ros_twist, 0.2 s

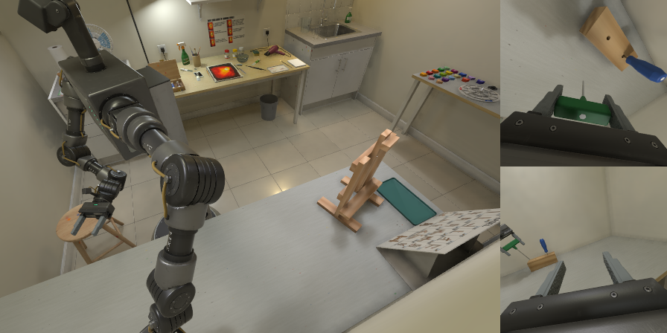R 380 193 196, 70 71 0, 71 -70 0, 70. L 325 675 199, 35 -22 -91, 94 12 33, 75. Base. Camera 192 931 975, -46 -51 -73, -73 68 -2

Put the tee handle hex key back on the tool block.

right_twist: {linear: {x: 0.000, y: 0.000, z: 0.000}, angular: {x: 0.00, y: 0.00, z: 0.00}}
right_gripper: {position: 0.070}
left_twist: {linear: {x: 0.090, y: 0.110, z: 0.023}, angular: {x: -0.12, y: 0.60, z: 1.27}}
left_gripper: {position: 0.065}
cmd_vel: {linear: {x: 0.000, y: 0.000}, angular: {z: 0.00}}
